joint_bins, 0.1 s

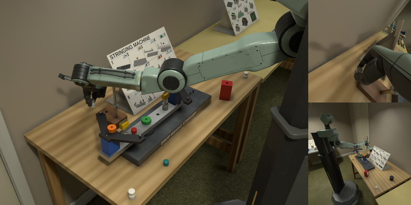R joints -68 57 33 -38 -89 105, 475 638 80, 9 15 -98, 84 -54 0, 5, tips 20 39 148, 21 71 150, 8 54 76, -14 51 67. Torso joints 570. Base. Camera -672 580 895, 79 -16 -59, -19 -98 1

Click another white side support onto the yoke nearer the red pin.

128 129 126 128 129 129 0 128 128 128 128 128 128 128 128 128 128 128 128 136 128 128 128
